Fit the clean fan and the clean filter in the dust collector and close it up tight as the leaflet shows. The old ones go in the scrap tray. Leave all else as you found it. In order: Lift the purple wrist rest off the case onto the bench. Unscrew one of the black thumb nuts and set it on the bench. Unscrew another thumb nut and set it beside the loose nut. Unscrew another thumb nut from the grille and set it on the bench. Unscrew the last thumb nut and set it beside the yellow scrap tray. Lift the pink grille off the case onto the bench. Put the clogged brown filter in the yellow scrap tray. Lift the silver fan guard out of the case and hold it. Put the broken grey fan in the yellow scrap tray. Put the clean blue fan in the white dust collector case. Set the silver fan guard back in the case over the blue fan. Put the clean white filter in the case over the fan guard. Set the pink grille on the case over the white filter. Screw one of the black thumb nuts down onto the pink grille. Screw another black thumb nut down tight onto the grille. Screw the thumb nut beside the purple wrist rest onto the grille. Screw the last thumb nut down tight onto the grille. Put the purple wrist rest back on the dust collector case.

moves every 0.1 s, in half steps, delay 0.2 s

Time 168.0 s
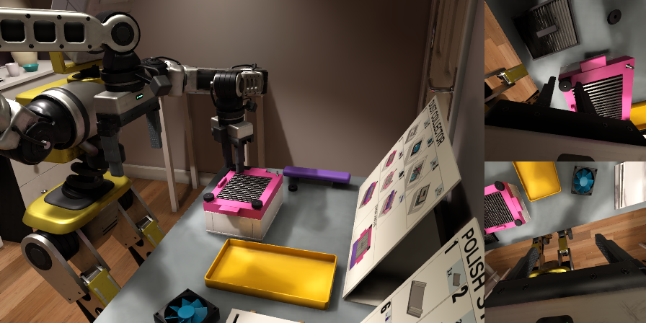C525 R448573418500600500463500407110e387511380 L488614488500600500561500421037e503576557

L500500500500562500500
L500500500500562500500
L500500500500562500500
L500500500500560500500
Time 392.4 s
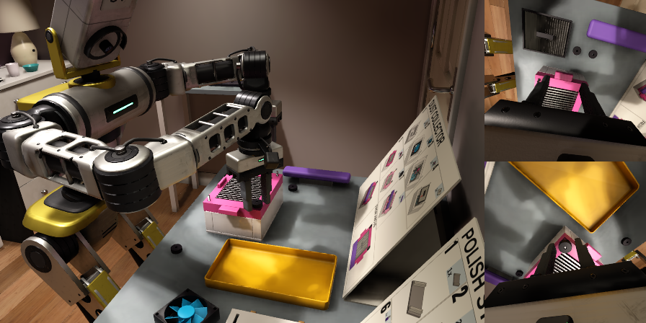C525 R500614442500600500414500450037e452567389 L504604489500600500593500464058e503564560

R500500500500562500500
R500500500500560500500
R502500501500560500500
R502500501500562500500
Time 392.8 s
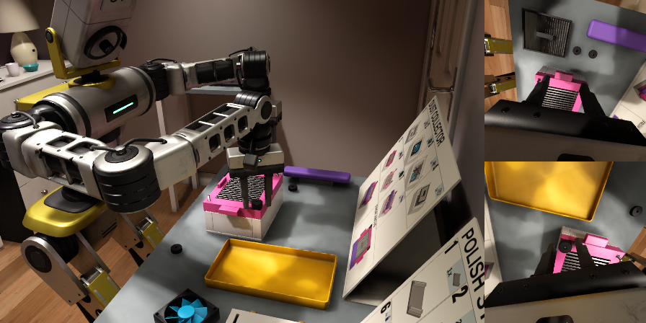C525 R500614442500600500400500494037e452567388 L504604489500600500593500464058e503564560

R500500500500562500500
R500500500500562500500
R500500500500560500500
R500500500500560500500
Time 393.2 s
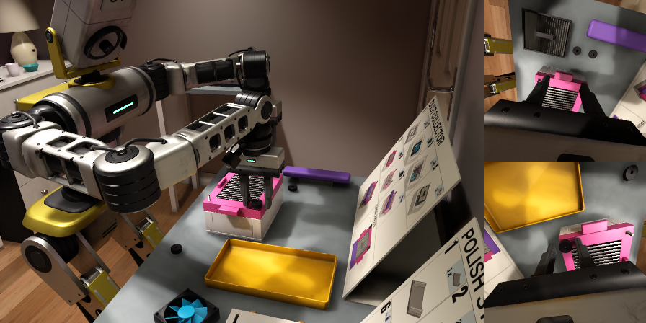C525 R500614442500600500406500534037e452567389 L504604489500600500593500464058e503564560

R500500500500562500500
R500500500500562500500
R500500500500562500500
R500500500500550500500
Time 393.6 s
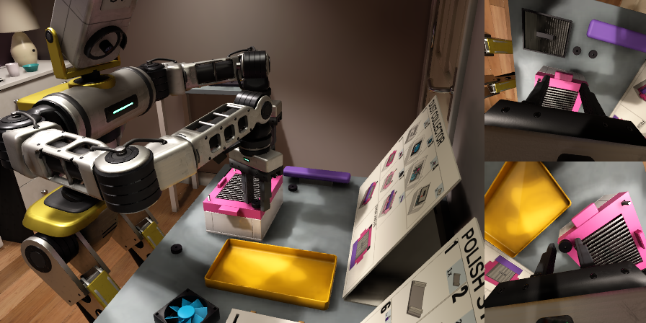C525 R500614442500600500435500576037e452567389 L504604489500600500593500464058e503564560

R500500500500524500500
hold
hold
R498500499
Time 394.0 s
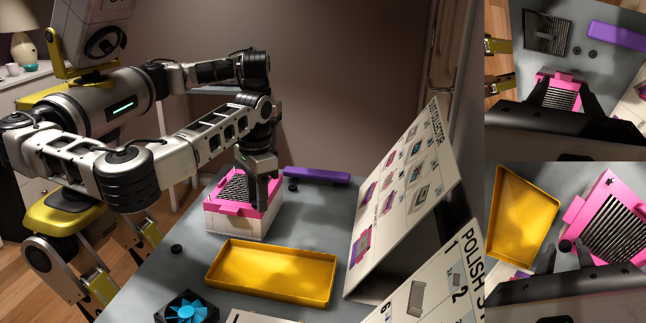C525 R500614442500600500459500591037e452567389 L504604489500600500593500464058e503564560

hold
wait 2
R500500500500500500496
hold
R500500500500500500496
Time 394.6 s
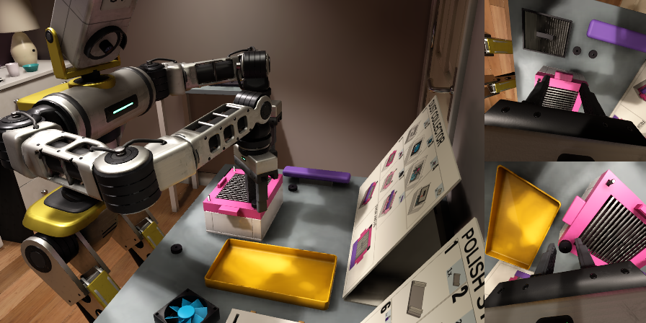C525 R500614442500600500459500591037e452567388 L504604489500600500593500464058e503564560

hold
R500500500500500500496
hold
R500500500500500500496
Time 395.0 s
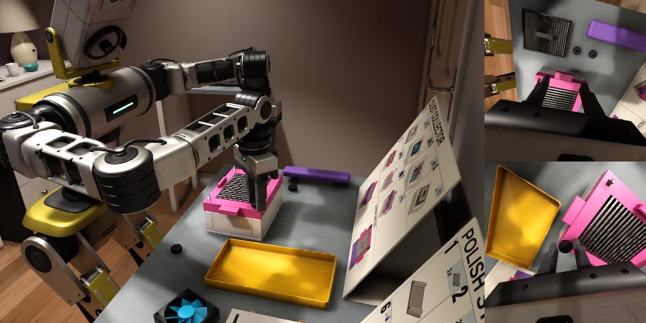C525 R500614442500600500459500591025e452567388 L504604489500600500593500464058e503564560

hold
R500500500500500500496
hold
R500500500500500500496
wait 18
R500500500500486500500
R500500500500454500500
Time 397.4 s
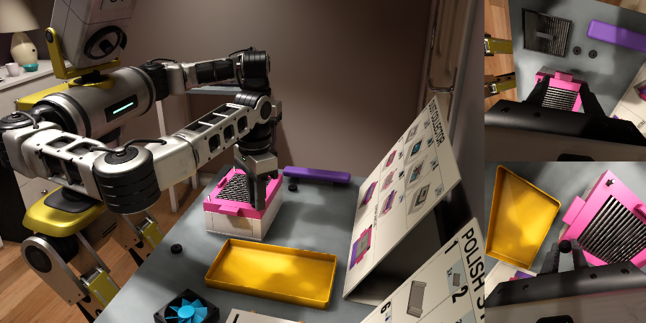C525 R500614442500600500459500591023e452567388 L504604489500600500593500464058e503564560

R500500500500430500500
R500500500500422500500
R500500500500422500500
R500500500501420498500
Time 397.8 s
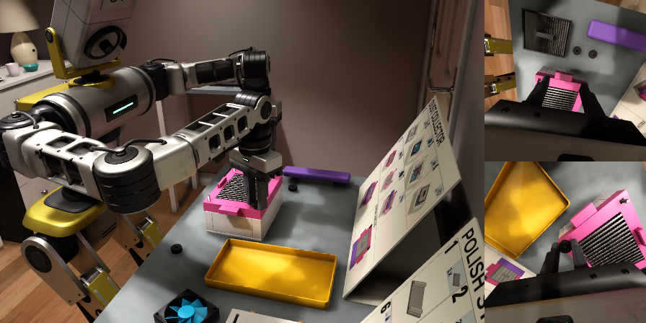C525 R500614442500600500429500570023e452567388 L504604489500600500593500464058e503564560

R500500500501420498500
R500500500500420500500
R500500500500422500500
R500500500500422500500
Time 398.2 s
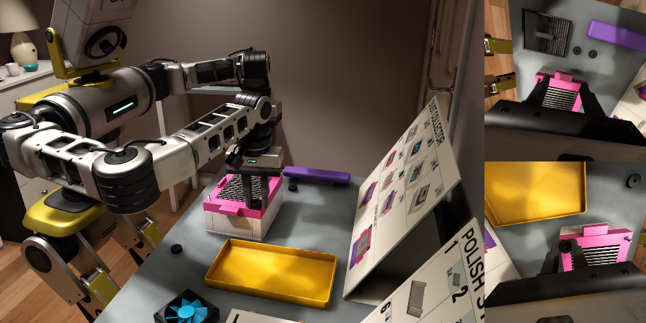C525 R500614442500600501402500517023e452567388 L504604489500600500593500464058e503564560

R500500500500420500500
R500500500500420500500
R500500500500420500500
R500500500500420500500
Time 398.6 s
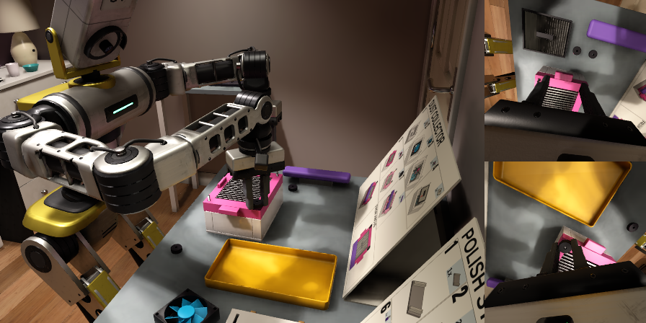C525 R500614442500600501409500459023e452567388 L504604489500600500593500464058e503564560

R500500500501422498500
R500500500501422498500
R500500500500420500500
R500500500500420500500
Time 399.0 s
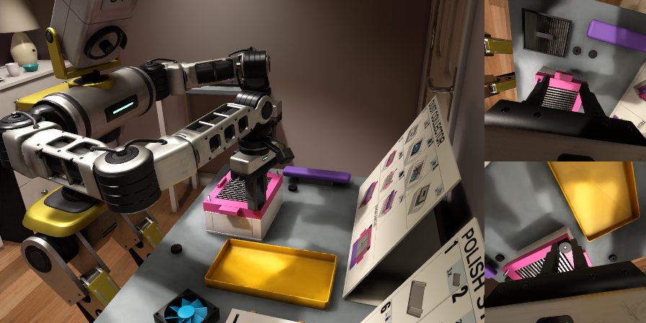C525 R500614442500600501448500415023e452567389 L504604489500600500593500464058e503564560

R500500500500422500500
R500500500500422500500
R500500500500420500500
R500500500500436500500
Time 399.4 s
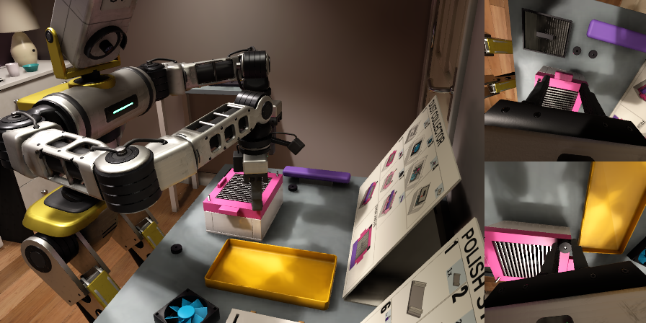C525 R500614442499600500504500400023e452567389 L504604489500600500593500464058e503564560

R500500500500468500500
R500500500500490500500
hold
hold
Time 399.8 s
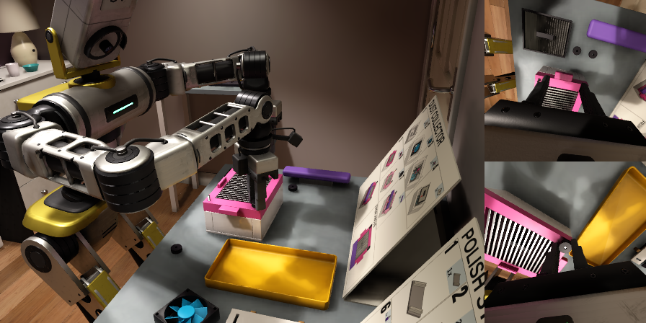C525 R500614442499600500540500409023e453567389 L504604489500600500593500464058e503564560

hold
R500498500
hold
R502496501
hold
R500500500
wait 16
R500500500500500500515
R500500500500500500513
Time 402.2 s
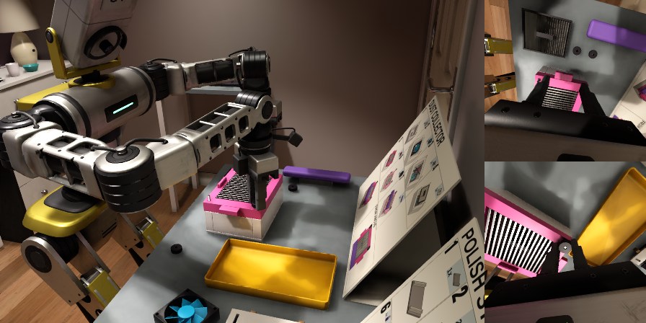C525 R500614442499600500541500409023e453567389 L504604489500600500593500464058e503564560

hold
hold
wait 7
R500500500500508500500
R500500500500530500500
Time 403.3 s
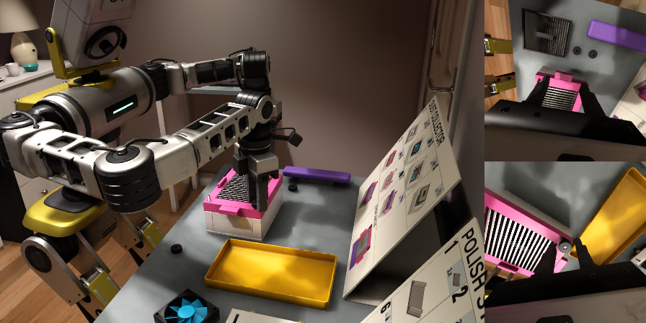C525 R500614442499600500541500409036e453567389 L504604489500600500593500464058e503564560

R500500500500552500500
R500500500500560500500
R498500499500562500500
R498500499500562500500
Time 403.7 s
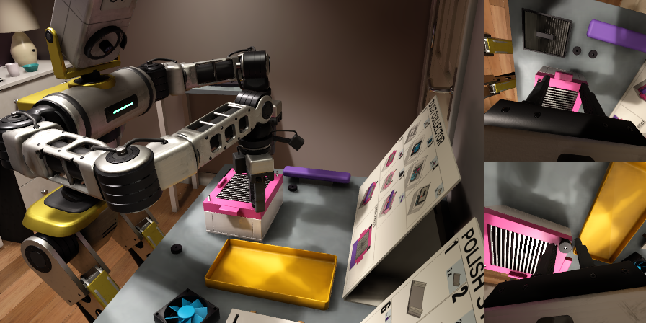C525 R500614442499600500515500401036e453567389 L504604489500600500593500464058e503564560

R500500500500562500500
R500500500500560500500
R500500500500560500500
R500500500500562500500
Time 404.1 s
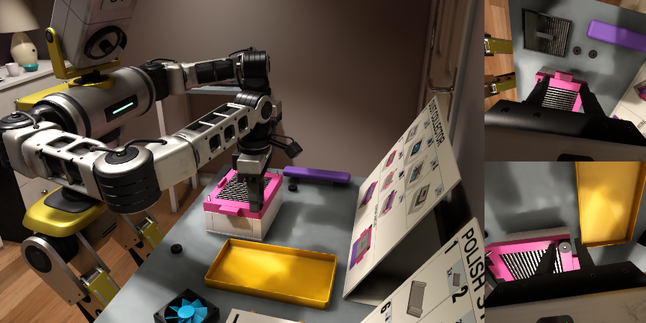C525 R500614442500600500469500405036e452567389 L504604489500600500593500464058e503564560

R499500502500562500500
R501500503500562500500
R502500501500560500500
R500500500500560500500
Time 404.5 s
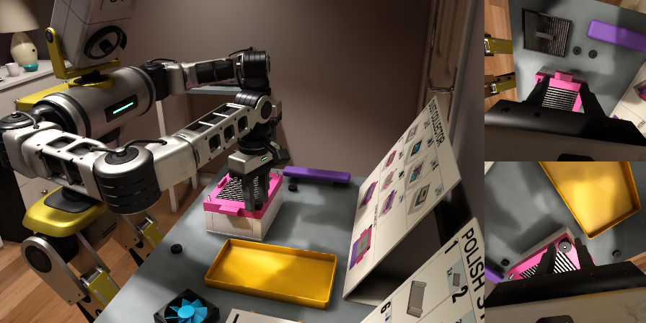C525 R500614442500600501429500429036e452567388 L504604489500600500593500464058e503564560

R498500499500562500500
R501500498500562500500
R501500498500562500500
R500500500500560500500
